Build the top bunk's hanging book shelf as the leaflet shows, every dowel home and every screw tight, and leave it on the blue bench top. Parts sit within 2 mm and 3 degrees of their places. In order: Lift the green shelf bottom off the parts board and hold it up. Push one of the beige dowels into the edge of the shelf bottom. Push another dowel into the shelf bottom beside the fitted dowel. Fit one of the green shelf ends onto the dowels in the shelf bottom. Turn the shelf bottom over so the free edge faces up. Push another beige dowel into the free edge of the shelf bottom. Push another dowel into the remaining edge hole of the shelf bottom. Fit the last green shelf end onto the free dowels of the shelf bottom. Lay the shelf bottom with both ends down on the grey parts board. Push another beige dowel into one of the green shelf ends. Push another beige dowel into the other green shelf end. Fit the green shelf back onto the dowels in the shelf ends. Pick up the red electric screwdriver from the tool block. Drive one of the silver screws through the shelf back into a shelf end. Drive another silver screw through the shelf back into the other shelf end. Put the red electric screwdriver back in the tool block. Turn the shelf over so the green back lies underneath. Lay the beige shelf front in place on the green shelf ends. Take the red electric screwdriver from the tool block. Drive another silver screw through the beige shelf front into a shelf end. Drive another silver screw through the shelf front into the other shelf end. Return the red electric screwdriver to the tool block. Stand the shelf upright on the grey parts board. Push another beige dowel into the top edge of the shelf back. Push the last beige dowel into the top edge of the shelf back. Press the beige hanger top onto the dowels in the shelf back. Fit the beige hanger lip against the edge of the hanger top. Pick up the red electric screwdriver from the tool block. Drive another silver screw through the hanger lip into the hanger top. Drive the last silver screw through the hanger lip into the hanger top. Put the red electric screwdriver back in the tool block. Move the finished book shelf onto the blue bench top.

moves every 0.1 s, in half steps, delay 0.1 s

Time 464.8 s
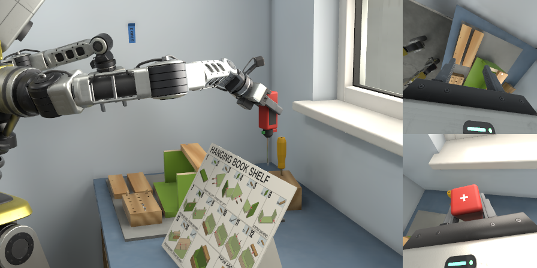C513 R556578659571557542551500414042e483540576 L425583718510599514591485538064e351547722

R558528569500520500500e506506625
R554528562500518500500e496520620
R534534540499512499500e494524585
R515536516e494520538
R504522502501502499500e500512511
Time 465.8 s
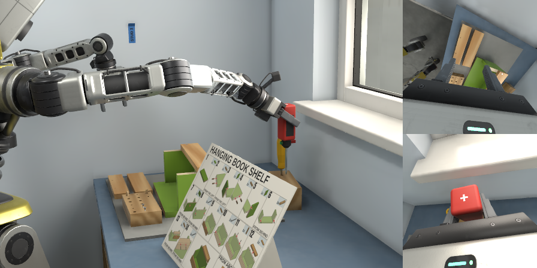C513 R569590673576557530537500407042e483544601 L425583718510599514591485538064e351547722

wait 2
R500512497
R502526496
R502530496
R500526497
R499516499
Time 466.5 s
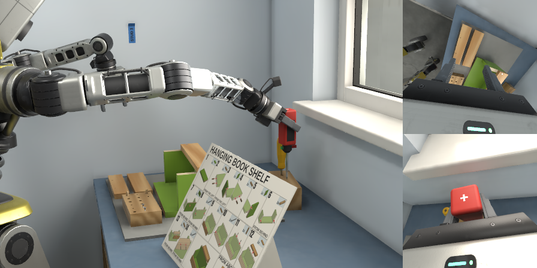C513 R569595673576557530537500407042e483547601 L425583718510599514591485538064e351547722

R499512499
R500510500
R500508500
hold
R499500499
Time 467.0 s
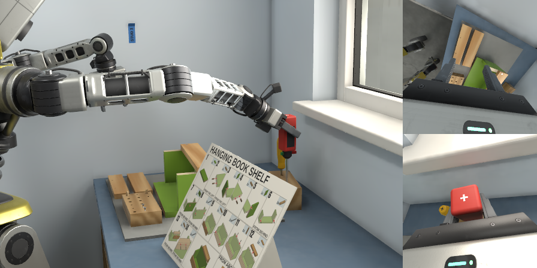C513 R569598673576557531537500407042e483548602 L425583718510599514591485538064e351547722

hold
hold
R500514497497500500500
R500528497
R500540497
R500556497
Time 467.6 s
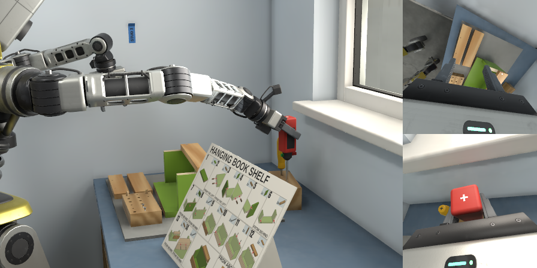C513 R569599673577556531537500407042e483550603 L424583718511598514591485538064e351546722

R503564497
R500534500
R499522499
R499522499
R501514499
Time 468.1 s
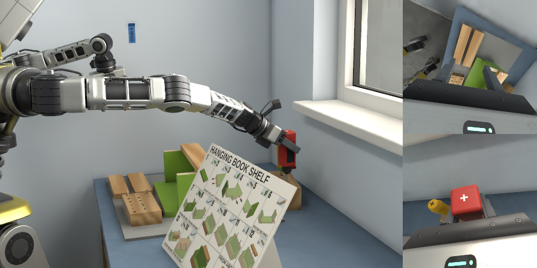C513 R569612673576557530537500407042e482556606 L425583718510599514591485538064e351547722

R501504499500500500530
hold
hold
hold
hold
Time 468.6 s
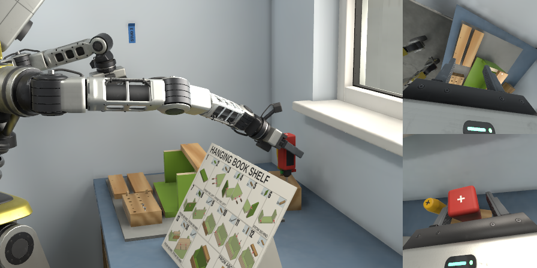C513 R570613673576557530537500407072e482556606 L425583718510599514591485538064e351547722

hold
R497498500
R485490495
R474480489
R468470486
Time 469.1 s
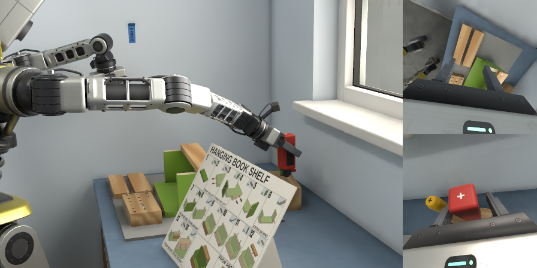C513 R566611672576557530537500407072e483554602 L425583718510599514591485538064e351547722

R464464484
R454452483499500501500e505460446
R443444479496496504500e504456442
R426450481488488514500e500458441
R413460482482482525500e497462446
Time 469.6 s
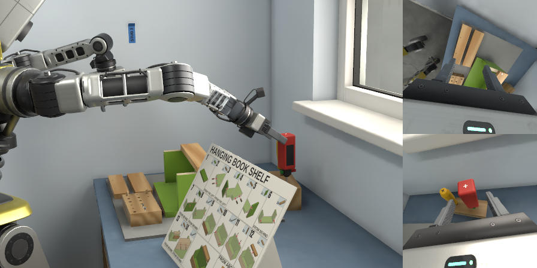C513 R552598667573561531541498409072e485544587 L425583718510599514591485538064e351547722

R403470483477476532500e494466452
R397470483476474533500
R395470483475474534500
R395468483475472534500
R393468481475472534500
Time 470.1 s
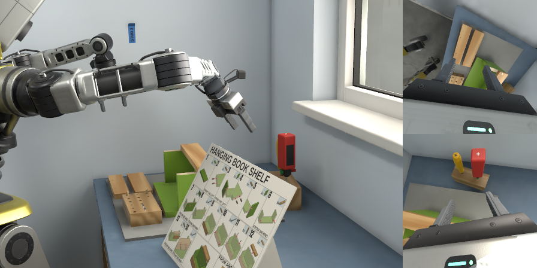C513 R525590662544585529562494421072e483537577 L425583718510599514591485538064e351547722

R395468480473474533500
R400468480475474532500
R410470482477476532500
R431476487482482525500e497480511
R452484492488488516500e497482511
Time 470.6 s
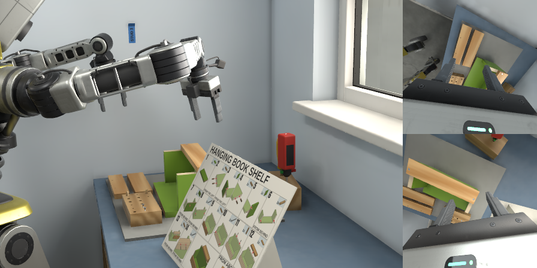C513 R501582657515598516578498437072e482532577 L425583718510599514591485538064e351547722

R475492496494494508500
hold
hold
hold
B500500496
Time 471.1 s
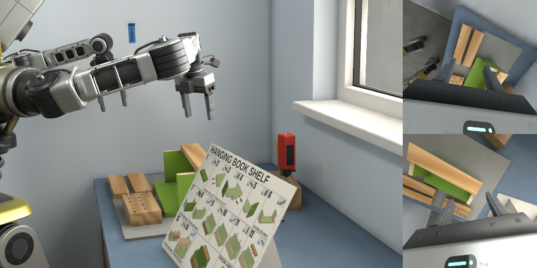C513 R498581657511598514579499439072e482531578 L425583718510599514591485538064e351547722

B500500486
R500500500 B500500471
R501500499 B500500455
R502500496 L503500497 B500500443
B500500435
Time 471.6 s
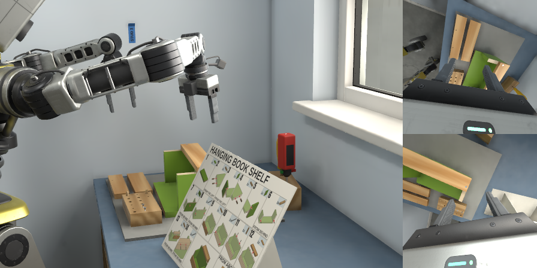C513 R502581639513598512571499430072e477531562 L438583709512599512595485526064e365547722

B500500430
B500500428
B500500431
B500500437
B500500447
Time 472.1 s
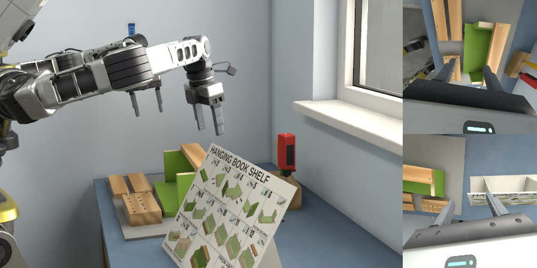C513 R505581601516598509551500414072e460531533 L461583685514599509599485501064e394547717

B500500459
B500500474
R500500503 L499500501 B500500489
R501500504 L498500504
hold
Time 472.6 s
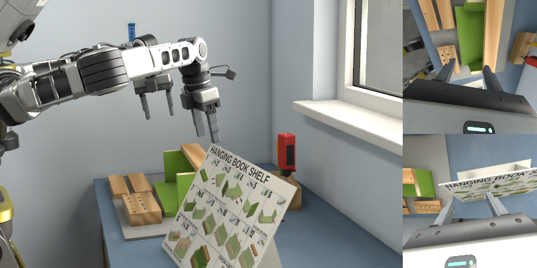C513 R504581588516598507543500410072e454531525 L467583676515599508599485492064e402547713

L500500500
hold
hold
hold
R492518521503504500460 L499502517497490500460
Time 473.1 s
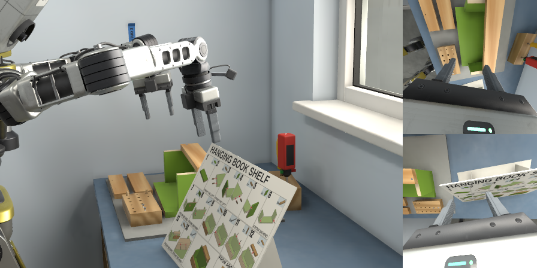C513 R504581589516598507543499410072e454531525 L467583676515599508599485492064e402547713

R483540543507508499460 L497504535493480498460
R476558563510510499460 L496506561487468498460
R471566575513512499468 L495508578485456498473
R468572581516514499500 L495510592482446498500
R468572581516514499500 L493512602482442498500
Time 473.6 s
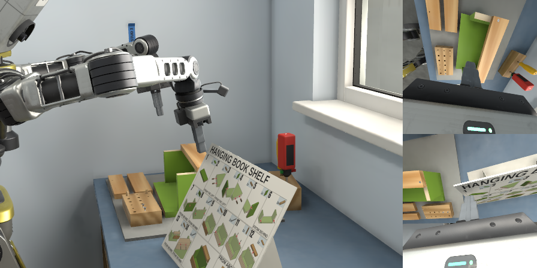C513 R498596605518597515534508406000e458534532 L466585693515599501595485527000e395550722

R468572581514514498500e525512548 L494514606480440496500
R471572581514514498500 L494520603479438498500
R470572579514514501500 L495534589477436499500
R470572579514516501500 L497554571479436501500e470526517
R471570578514514498500 L498576548477438502500e478532512
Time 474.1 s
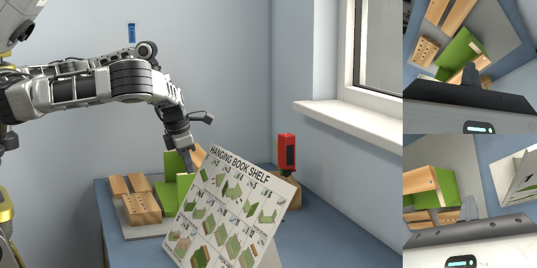C513 R489616627521595524521520404000e465540547 L464593718519598491563495577000e384556729

R473570574514512498500 L499594531477438505500
R479568554510510499500 L501604518477440505500
R489566532506506500500 L501604513479442503500
R497560514e505532526 L500594508480448505500
R500550506501500499500e501524518 L500584506484458504500e497522497
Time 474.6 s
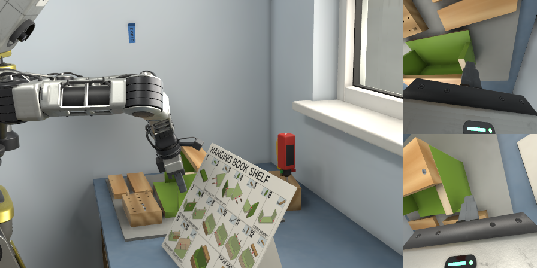C513 R485634640524593530514527405000e468550559 L464619723521596482513515598000e381569729

R501530501 L500574503489472502500e496530493
L500568503493482501500
L500562497
R500498500 L503550497
L500530497
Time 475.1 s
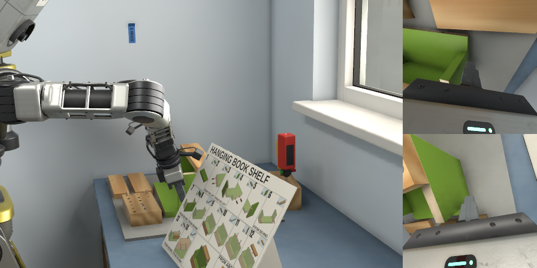C513 R485638640524592530514527405000e468552560 L464636724523595480498521598000e381575727

hold
L500500500
hold
hold
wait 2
R500504508500502500500 L503504492
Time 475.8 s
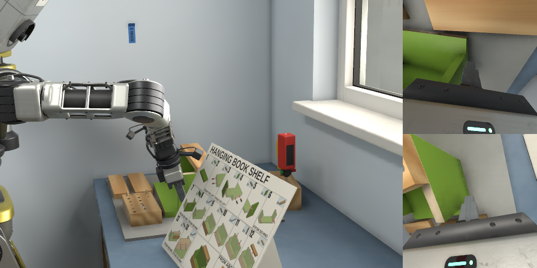C513 R485638640524592530514527405000e468552560 L464638723523595480498521598000e381577726

R501508516 L508506485
R498506518 L508506479
R495502518 L506502480
R495498515 L505502479
R494496520 L507502472500500500500
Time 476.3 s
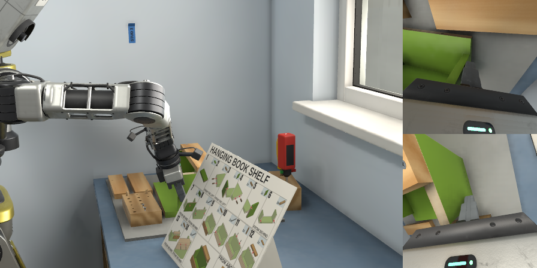C513 R484639643525593529513526404000e469553564 L466639720523596481497520598000e382577725

R494496520 L507502472
R495494518 L508500473
R498480521 L511486476
R501464521 L515472475494504497500
R503452521 L517460477495504494500
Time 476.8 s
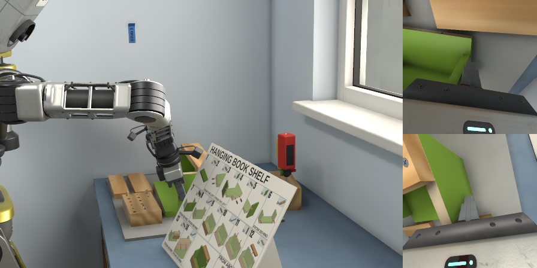C513 R485636643525593526512524404000e469552565 L467637720523596483495518598000e382576725

R503452521507496499500e500474500 L515458475e504494499
R508454523507496496500 L519458477496504493500e507484502
R512456525507496493500 L525460477498504491500
R520456525510494491500 L532458479498502489500
R530458524509494489500 L539460480496502487500
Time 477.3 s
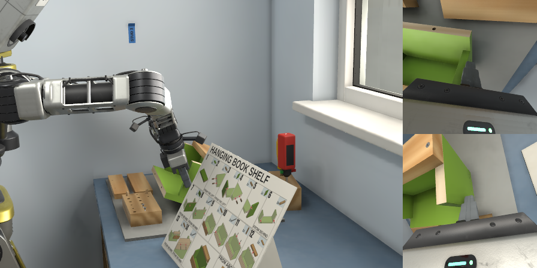C513 R490627645529592528515524404000e468546564 L470628721527595485495517598000e384573725

R536458524510494488500 L545458481496502484500
R541452527512494486500 L545458478498506483500
R540452529512496486500 L545458478499508482500
R534460528512496486500 L545464478499508482500
R530472530512494486500 L546474479499508482500
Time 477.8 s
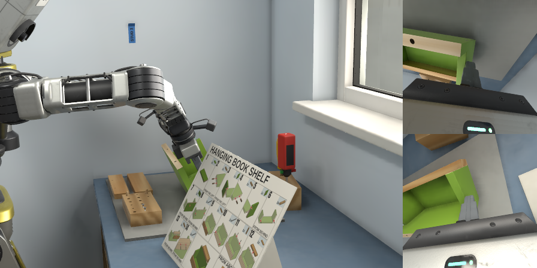C513 R502620646539587530519524405000e468544563 L480621722536592488494515599000e388570723

R530478530513494488500 L550480478498506480500
R530492530512496489500e501504516 L549492482498506483500
R528494531510496488500 L547498484498506483500
R526494534510496488500 L545500483498506483500
R523498531510496491500 L542502480496506484500
